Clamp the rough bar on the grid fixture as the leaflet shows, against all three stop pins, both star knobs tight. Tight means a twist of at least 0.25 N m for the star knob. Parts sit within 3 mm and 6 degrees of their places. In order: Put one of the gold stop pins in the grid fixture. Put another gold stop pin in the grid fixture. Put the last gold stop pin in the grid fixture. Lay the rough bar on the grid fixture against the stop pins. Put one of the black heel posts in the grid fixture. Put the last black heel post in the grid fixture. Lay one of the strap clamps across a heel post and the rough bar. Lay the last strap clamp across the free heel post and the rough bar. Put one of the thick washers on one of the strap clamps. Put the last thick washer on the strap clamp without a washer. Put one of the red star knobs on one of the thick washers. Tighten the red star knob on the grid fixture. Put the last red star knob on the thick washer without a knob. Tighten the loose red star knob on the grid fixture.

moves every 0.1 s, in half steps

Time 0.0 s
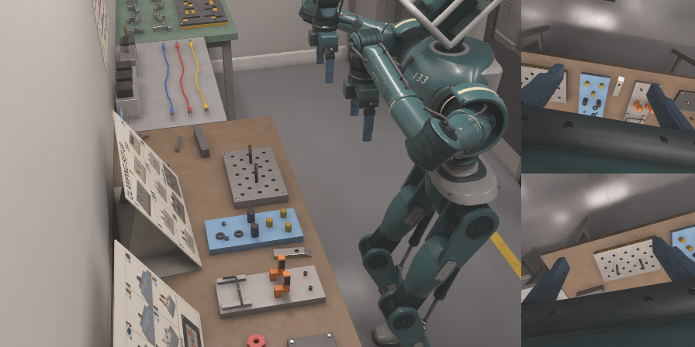C535 R542690650501600500512499401110e541669715 L557690578500600500511500401110e582662510

hold
L503506490
L508516474e533504478
L516528452e554514465
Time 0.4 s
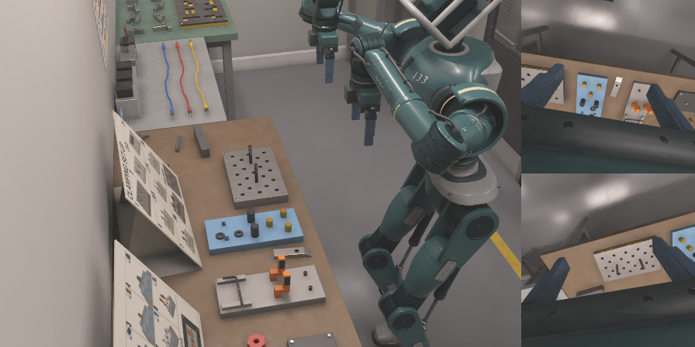C535 R542690650501600499512499401110e541669715 L558693574500600500511500401110e584663508

L524538433e569536453
L528546421
L531550418
L533552417
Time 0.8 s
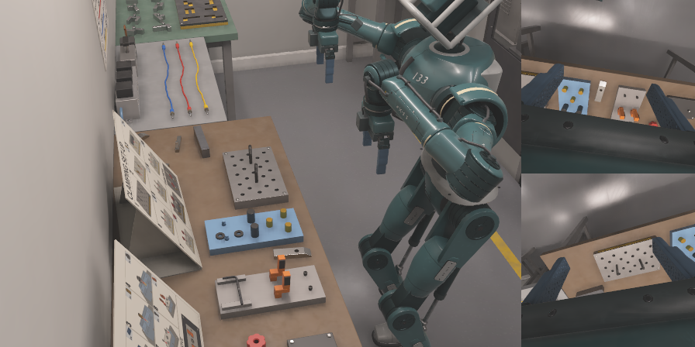C535 R542690650501600499512499401110e541669715 L564703557499600500511500401110e601673497

L530550416
L529548416
L527544419
L522536435
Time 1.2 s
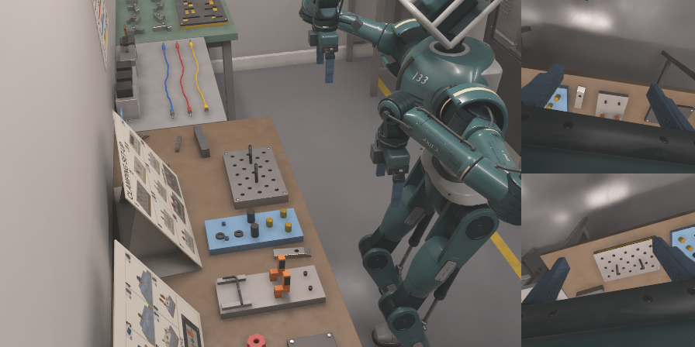C535 R542690650501600499512499401110e541669715 L570713540499600500511500401110e622684493

L514526455
L507516477
hold
hold
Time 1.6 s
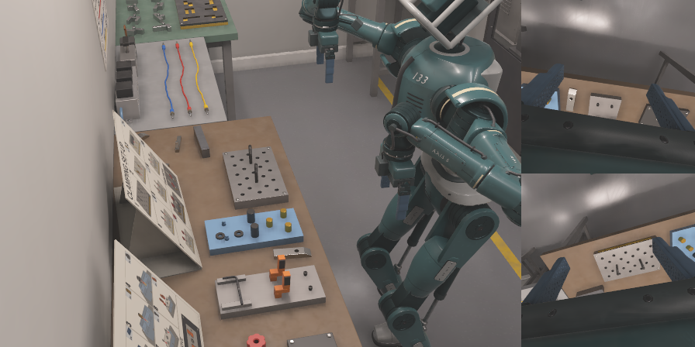C535 R542690650501600500512499401110e541669715 L571716535500600500511500401110e629688493

hold
hold
B500500501
B502498510
B506496525
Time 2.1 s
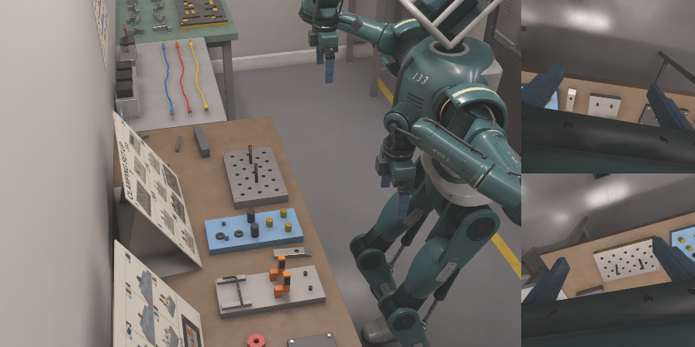C535 R542690649501600500513499401110e540669715 L572716535500600500512500401110e630687493

L499500498 B510494542
B512492556
B514490565
B515489569
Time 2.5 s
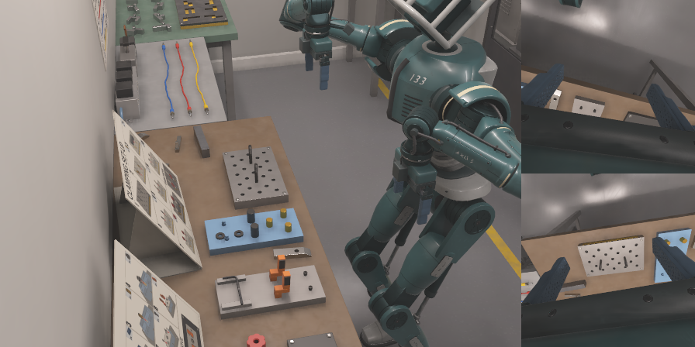C535 R534690638501600500528499404110e522669703 L582716530500600500527500404110e645687498

B515490567
B514491561
B512493551
B508495537
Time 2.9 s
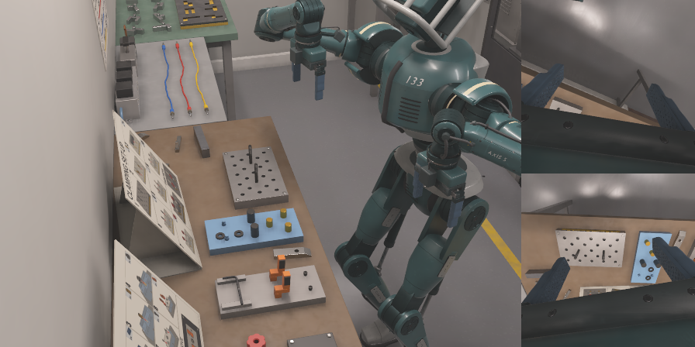C535 R527690624501600500545500411110e504669685 L594716526500600500544500410110e662687506

B504497521
hold
hold
hold
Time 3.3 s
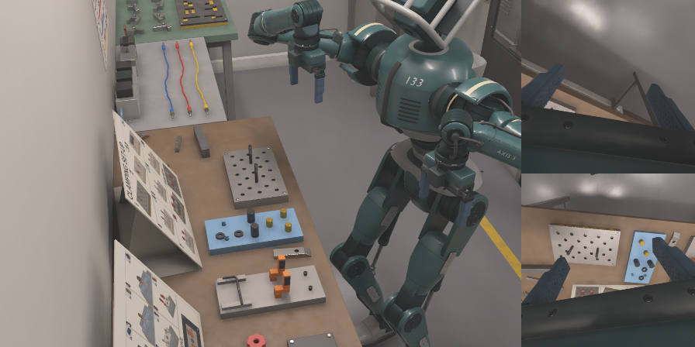C535 R526690621501600500548499412110e501669681 L596716526500600500548500412110e666687508

hold
hold
R492514488500506500460e503492501
R481528470500512500460e504488499
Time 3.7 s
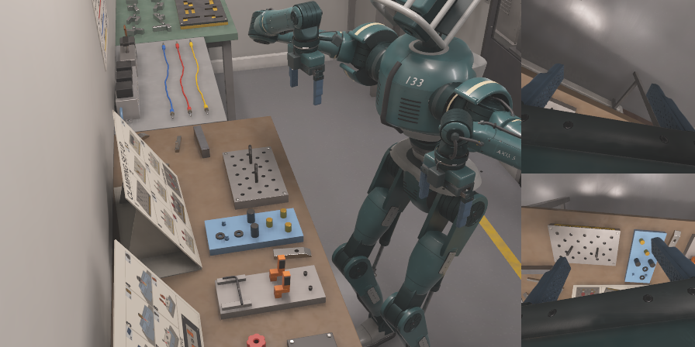C535 R525692620501600500546500411103e501668681 L596715526500600500548500412110e666687508

R472544450500518500460e506480492
R465558436500522500460e506478481
R462564431500524500460e502492468
R462566431498526501460e497514454
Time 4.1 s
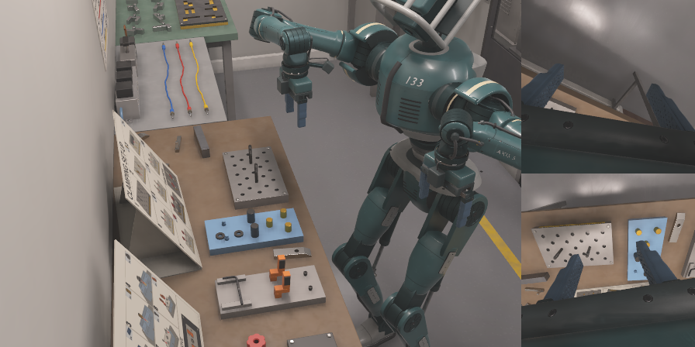C535 R518704607501600500531500405067e502665677 L596715526500600500548500412110e666687508

R463568430498526501463e496526451
R463572430498526501500e497530448
R463574430498524501500
R462578431500524500500
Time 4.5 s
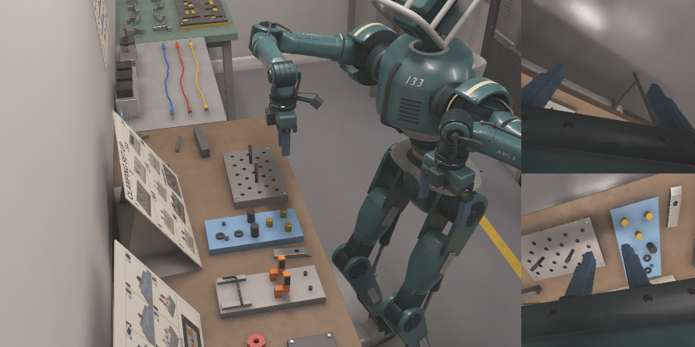C535 R510719592501600500513500401034e501671666 L596715526500600500548500412110e666687508

R465582434500524500500
R470584436498522501500
R472590442498520501500
R472594448498518501500
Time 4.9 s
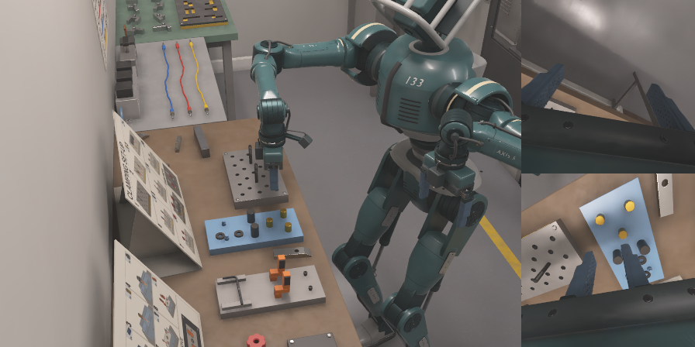C535 R504737579502600500497500400034e502680654 L596716526500600500548500412110e666687508

R476596460499514503500
R484590472499512503500
R492570484
R500550494
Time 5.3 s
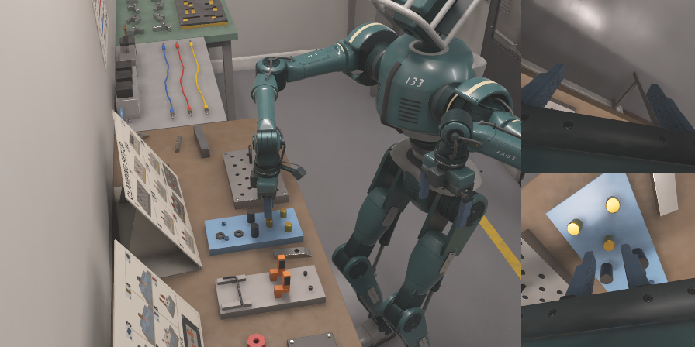C535 R500754574501600500490500401034e504690647 L596716526500600500548500412110e666687508

R501526497
R502508499
hold
hold
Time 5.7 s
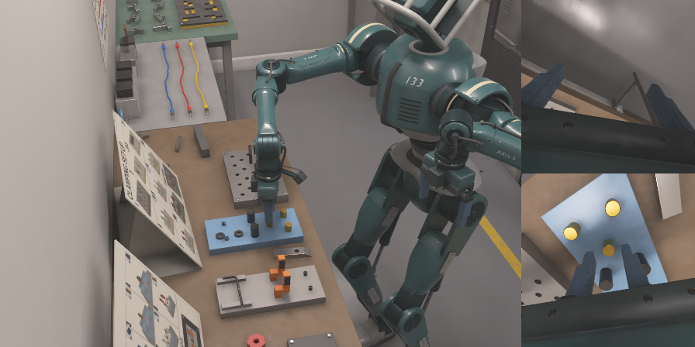C535 R501756574500600499490499400034e505691647 L596716526500600500548500412110e666687508

R499514498
R499528498
R499534498
R499530498
